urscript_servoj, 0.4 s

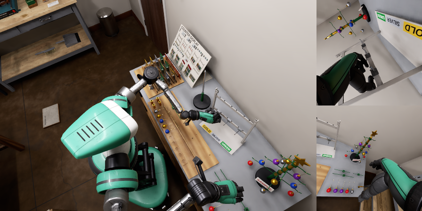R joints -2 128 36 95 114 -71 27, 506 -309 433, 0 0 -100, 100 0 0, 96, tips 15 -12 123, 21 106 124, 4 106 125, -13 107 122, -28 104 102. L joints 100 46 -113 108 -8 -55 26, 654 166 153, 83 51 -22, -52 85 1, 17, tips 17 -24 107, 17 -70 108, 6 -44 75, -10 -40 66, -21 -39 60. Torso joints 226. Base. Camera 354 -392 1301, -5 51 -86, 98 -12 -13
servoj([-0.0376, 2.2278, 0.6261, 1.6592, 1.9892, -1.2434, 0.4666]) # right
rq_move(0) # right
set_thumb([0.015, -0.012, 0.123]) # right
set_index([0.021, 0.106, 0.124]) # right
set_middle([0.004, 0.106, 0.125]) # right
set_ring([-0.013, 0.107, 0.122]) # right
set_little([-0.028, 0.104, 0.102]) # right
servoj([1.7399, 0.8062, -1.9779, 1.8782, -0.1453, -0.9600, 0.4586]) # left
rq_move(209) # left
set_thumb([0.017, -0.024, 0.107]) # left
set_index([0.017, -0.070, 0.108]) # left
set_middle([0.006, -0.044, 0.075]) # left
set_ring([-0.010, -0.040, 0.066]) # left
set_little([-0.021, -0.039, 0.060]) # left
set_torso([0.226])
set_base([0.000, 0.000, 0.0000])

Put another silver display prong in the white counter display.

servoj([-0.0367, 2.2273, 0.6260, 1.6599, 1.9891, -1.2438, 0.4669]) # right
servoj([1.7436, 0.8199, -1.9709, 1.9453, -0.1268, -1.0088, 0.4404]) # left
set_thumb([0.016, -0.024, 0.106]) # left
set_index([0.017, -0.070, 0.107]) # left
set_middle([0.007, -0.044, 0.075]) # left
set_ring([-0.010, -0.041, 0.067]) # left
